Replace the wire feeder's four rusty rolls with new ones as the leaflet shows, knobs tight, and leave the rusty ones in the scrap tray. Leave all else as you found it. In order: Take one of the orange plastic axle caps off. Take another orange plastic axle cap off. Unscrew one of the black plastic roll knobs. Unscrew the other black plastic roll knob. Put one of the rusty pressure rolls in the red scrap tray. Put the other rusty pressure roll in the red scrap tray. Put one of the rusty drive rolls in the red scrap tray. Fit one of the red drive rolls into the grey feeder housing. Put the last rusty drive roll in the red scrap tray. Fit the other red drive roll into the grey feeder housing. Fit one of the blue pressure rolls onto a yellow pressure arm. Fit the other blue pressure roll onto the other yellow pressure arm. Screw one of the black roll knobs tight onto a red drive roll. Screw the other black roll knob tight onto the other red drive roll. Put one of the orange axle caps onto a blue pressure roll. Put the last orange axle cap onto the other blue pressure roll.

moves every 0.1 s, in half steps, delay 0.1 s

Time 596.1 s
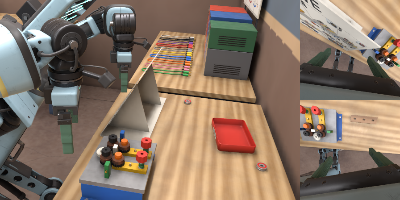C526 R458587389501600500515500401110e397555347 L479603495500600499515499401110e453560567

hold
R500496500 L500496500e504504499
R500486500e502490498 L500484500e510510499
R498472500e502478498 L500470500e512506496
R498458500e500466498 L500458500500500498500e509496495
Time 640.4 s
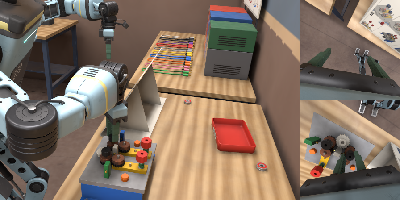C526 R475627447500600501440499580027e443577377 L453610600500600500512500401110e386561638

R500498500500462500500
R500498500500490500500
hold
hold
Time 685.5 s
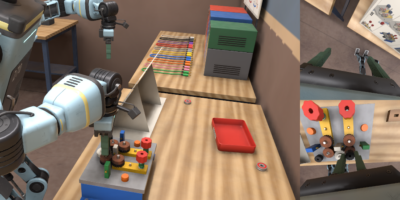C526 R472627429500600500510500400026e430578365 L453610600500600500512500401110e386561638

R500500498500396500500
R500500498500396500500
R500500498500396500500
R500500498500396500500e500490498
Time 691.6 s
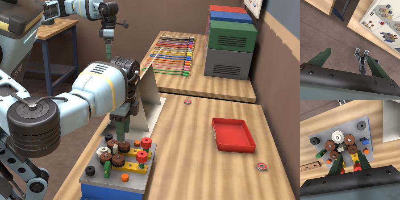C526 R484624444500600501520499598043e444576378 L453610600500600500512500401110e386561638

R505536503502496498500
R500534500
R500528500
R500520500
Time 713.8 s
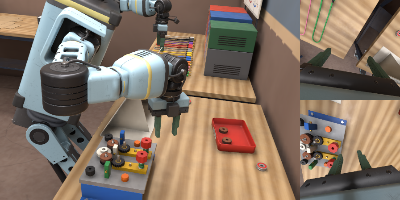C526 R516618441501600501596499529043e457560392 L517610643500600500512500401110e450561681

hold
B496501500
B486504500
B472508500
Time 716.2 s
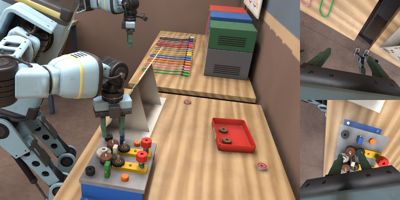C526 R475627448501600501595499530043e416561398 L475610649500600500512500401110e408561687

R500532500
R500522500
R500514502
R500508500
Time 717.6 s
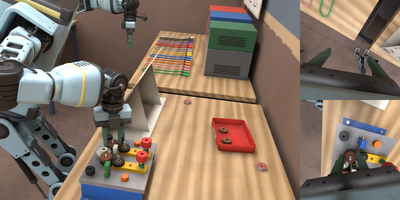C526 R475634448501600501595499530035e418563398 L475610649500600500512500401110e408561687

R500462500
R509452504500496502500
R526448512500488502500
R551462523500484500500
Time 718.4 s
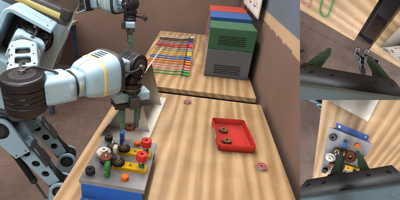C526 R490621455500600501591500542035e433570403 L475610649500600500512500401110e408561687

R593498542500484498500
R591506543500484498500
R591518541500482498500
R586534539500482498500
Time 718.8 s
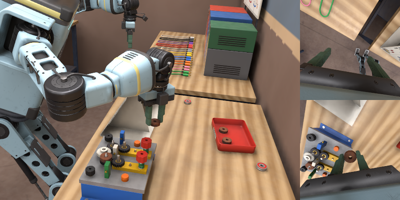C526 R510621464500600501584500554035e453576414 L475610649500600500512500401110e408561687

R580548537498482500500
R575554533498484498500
R575556531500484498500
R564550527500482498500
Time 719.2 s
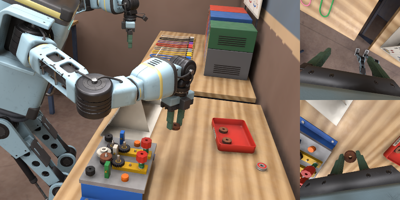C526 R528630472499600500576501565035e466582428 L475610649500600500512500401110e408561687

R548536520500482498500
R528522511500488498500
R513510504500494498500
hold
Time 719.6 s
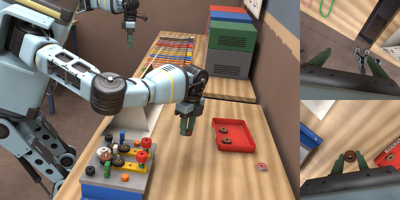C526 R539638477499600500568500573035e473585439 L475610649500600500512500401110e408561687

hold
hold
B504499501
B513495506
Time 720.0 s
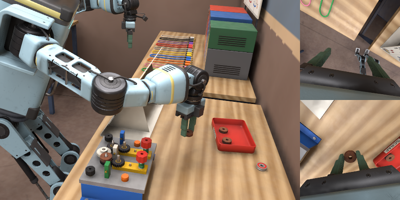C526 R540639477500600500567500574035e473585439 L475610649500600500512500401110e408561687

B526491512
B539487517
B549484521
B555481524
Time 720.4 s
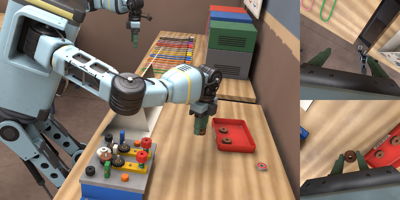C526 R555639481500600500565500576035e487585440 L484610650500600500516500401110e414561686

B556481524
B553482523
B547485521
B538488517
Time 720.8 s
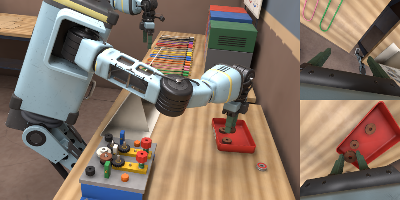C526 R585639488500600500559500581035e519585443 L501610652500600500523500403110e428561683

B525491511
B511496505
hold
hold
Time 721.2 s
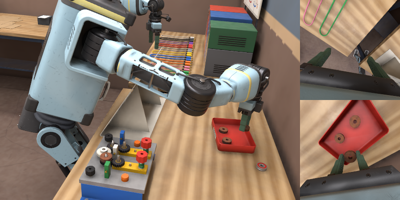C526 R596639492500600500557500583035e535585445 L508610653500600500526500403110e436561682

hold
hold
hold
hold
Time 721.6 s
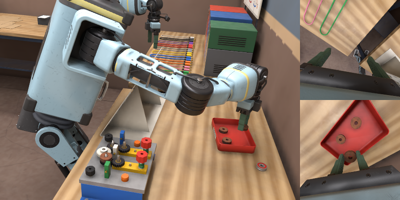C526 R595639492500600500557500582035e534585445 L507610653500600500526500403110e435561682

hold
hold
R500500500
R500502500
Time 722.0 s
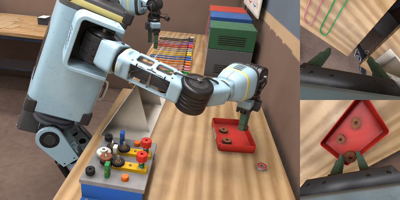C526 R595639492500600500557500582035e534585445 L507610653500600500526500403110e435561682

R502520498
R506542498
R504556498
R502558498
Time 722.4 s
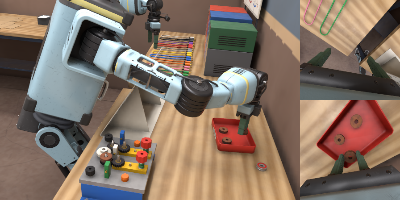C526 R596645492500600500557500582035e534587446 L507610653500600500526500403110e435561682

R500550498
R500540500
R500526502
R500516500
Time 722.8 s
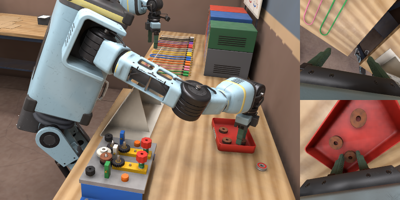C526 R596655492500600500557500582035e533591448 L507610653500600500526500403110e435561682

R500508500
hold
hold
R500508498500500500510
hold
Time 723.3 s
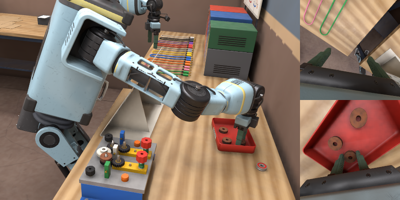C526 R596656492500600500557500582035e533592448 L507610653500600500526500403110e435561682

hold
hold
R500498500
R500488500
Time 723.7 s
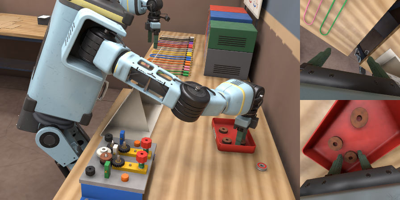C526 R596656492500600500556499583045e533592448 L507610653500600500526500403110e435561682

R502472500
R502454500
R502444490500504500500
R507446466500512502500
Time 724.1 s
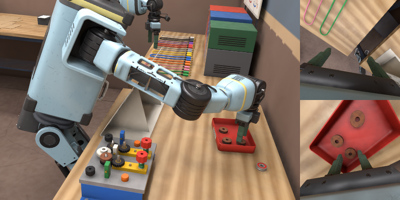C526 R596649492501600500557499582045e533590447 L507610653500600500526500403110e435561682

R514458437500520502500
R521478411500524500500
R524498395500524500500e487484462
R524508393500522500500
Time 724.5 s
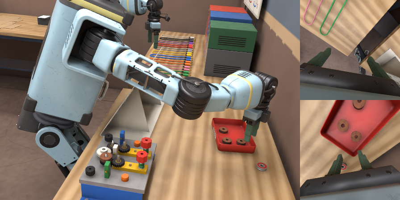C526 R599642476500600500569500573045e532586441 L507610653500600500526500403110e435561682

R522512403500522500500
R515520427500522500500
R508524456500520498500
R503514482
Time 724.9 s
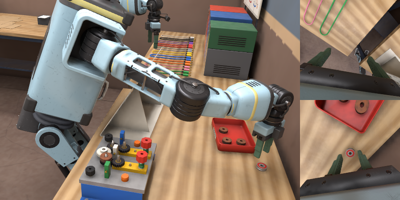C526 R603645458500600501580499560045e530585436 L507610653500600500526500403110e435561682

R502504496
R502500502500500500500
R500500500
R500506500500500500504
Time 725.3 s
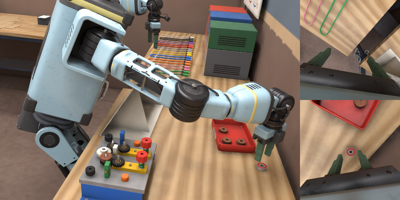C526 R604646457501600501581499558045e530585436 L507610654500600500526500403110e435561682

R504524500
R506540502
R504542502
R502532500
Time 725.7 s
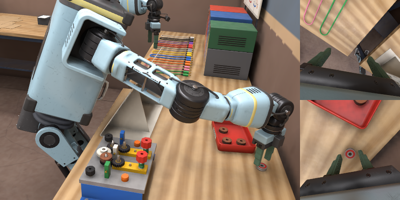C526 R605652457500600501582499558049e530587438 L507610653500600500526500403110e435561682

R500522498
R500514500
hold
hold
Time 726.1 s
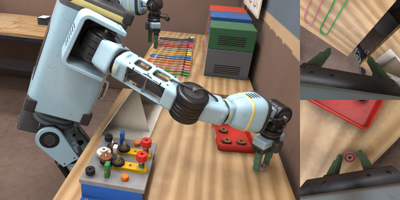C526 R605657457501600501581499558049e530589440 L507610653500600500526500403110e435561682

hold
R500500500500500500460
R500500500500500500460
R500500500500500500460
R500500500500500500490
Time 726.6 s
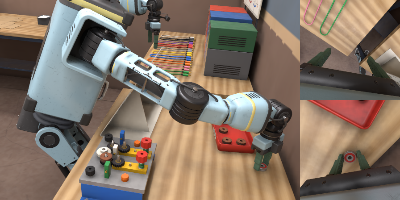C526 R605657457501600501581499558036e530589440 L507610653500600500526500403110e435561682

R500494500500500500490
R500480500500500500490
R496462500500502500500
R486444503500506500500
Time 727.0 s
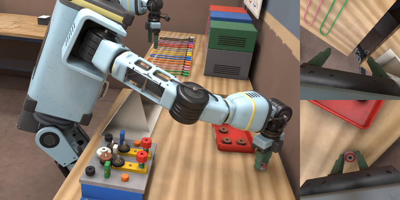C526 R605655457501600501581499558035e530589439 L507610653500600500526500403110e435562682

R468436503500510500500
R438444506500512500500e464474433
R414454507500512502500
R402454510502512502500
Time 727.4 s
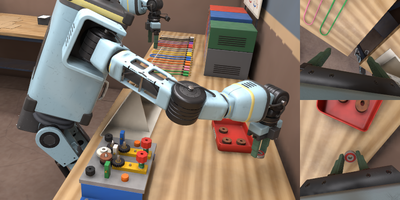C526 R597643458501600500585499553035e525584429 L507610654500600500526500403110e435561682

R400454510502512502500
R400454510500512502500
R400454512500512502500
R400456512502512502500
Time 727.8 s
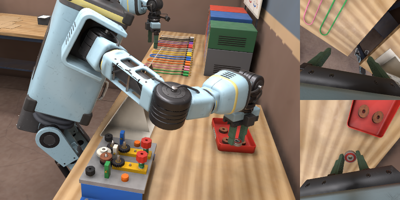C526 R576632460501600500589499545035e513579414 L507610653500600500526500403110e435561682

R400454512502512502500
R402454510500512502500
R408458509500512502500
R428468509502512502500
